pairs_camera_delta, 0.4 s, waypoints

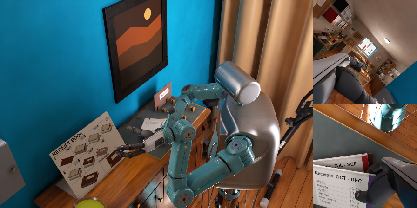R 4 185 1896, -59 -12 80, 24 92 31, 23, tips 15 28 124, 21 66 126, 4 66 126. L -110 123 1072, -97 -12 21, 24 -58 78, 96, tips 15 12 123, 21 -106 124, 4 -106 125. Base. Camera 1339, -3 -81 -59

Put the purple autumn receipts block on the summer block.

R: position x=+2 y=-6 z=+6 rotation rx=+2.2 ry=-0.2 rz=+0.2 grip=-1 thumb thumb_x=+0 thumb_y=+0 thumb_z=-1 index index_x=+0 index_y=-2 index_z=+0 middle middle_x=+0 middle_y=-1 middle_z=+0 | L: position x=+0 y=+0 z=+0 | base forward=+0 left=+0 turn_left=+0.0
